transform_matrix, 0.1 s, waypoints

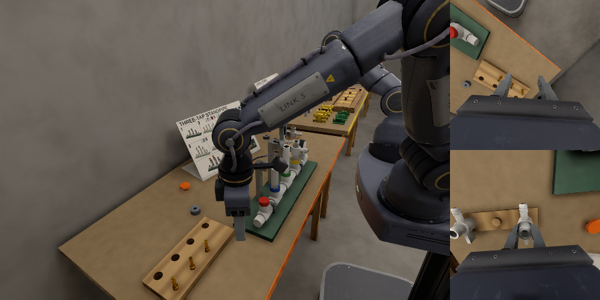R 509 -403 88, 0 0 -100, 17 98 0, 25. L 441 420 241, 0 0 -100, -36 93 0, 55. Base. Camera 281 785 628, 39 -80 -45, -91 -40 -9
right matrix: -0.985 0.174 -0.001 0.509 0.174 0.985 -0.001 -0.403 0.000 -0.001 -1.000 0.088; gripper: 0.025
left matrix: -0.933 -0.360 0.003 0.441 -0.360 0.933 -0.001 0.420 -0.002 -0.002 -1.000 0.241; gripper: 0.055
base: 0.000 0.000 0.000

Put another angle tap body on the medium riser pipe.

right matrix: -0.985 0.172 -0.001 0.504 0.172 0.985 0.005 -0.339 0.002 0.005 -1.000 0.189; gripper: 0.016
left matrix: -0.933 -0.360 0.003 0.440 -0.360 0.933 -0.001 0.421 -0.003 -0.002 -1.000 0.241
base: 0.000 -0.001 0.000
